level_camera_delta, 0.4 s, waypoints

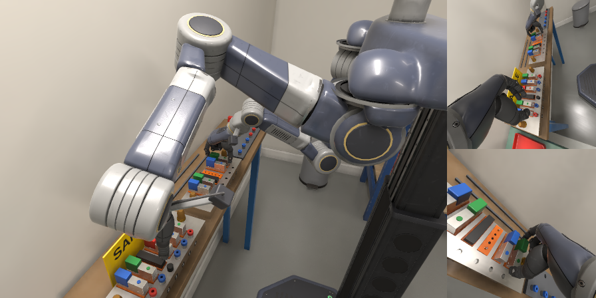R -7 531 807, 6 98 18, -93 -1 36, 43, tips 16 6 125, 16 85 125, 6 45 63, -10 43 56, -22 42 50. L -102 401 324, 0 100 0, 24 0 -97, 27, tips 15 -26 124, 24 -67 125, 6 -67 125, -10 -40 66, -21 -39 59. Base. Camera 581, 1 52 85, 100 -2 0

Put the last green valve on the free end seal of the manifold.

R500506500500500500485t503534495i503467494m500500500r500499500l501498502 L500500501500500500501t500500500r500500499l500500500 B500500500
